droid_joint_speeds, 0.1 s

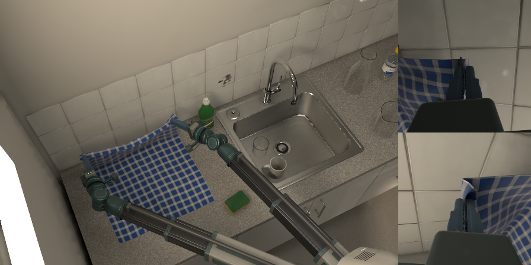R joints -59 206 215 38 -20 51, 554 749 1137, 31 91 -27, -9 -26 -96, 2. L joints 86 136 158 67 -43 17, 267 1026 1137, 68 68 -27, 19 19 96, 2. Torso joints 714. Camera -387 295 2710, 50 18 -85, 33 -95 -1

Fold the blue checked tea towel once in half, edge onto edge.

[-0.12, -0.041, -0.041, -1.60, -0.20, 1.69, 0.97, 0.05, -0.025, -0.025, -0.54, -0.19, 0.35, 0.97, 0.000]
